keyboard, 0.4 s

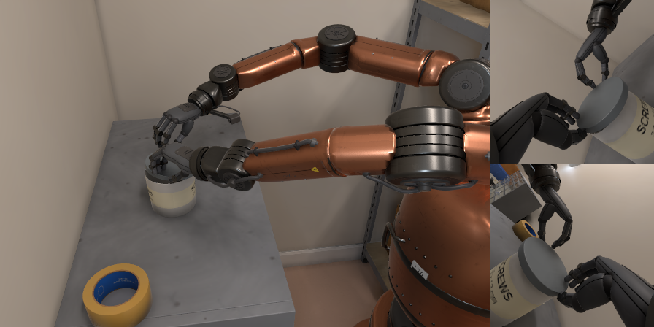R -183 489 810, -44 83 -34, -52 -55 -66, 17, tips 13 24 104, 18 54 106, 3 54 105, -10 54 102. L -168 486 699, -52 81 26, 65 58 -49, 17, tips 12 -24 104, 18 -54 105, 3 -54 105, -10 -55 102. Camera 617, 0 55 83, 100 1 0

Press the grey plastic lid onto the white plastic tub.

R> a5 f6 s1 x15 L> a6 f6 s1 x15
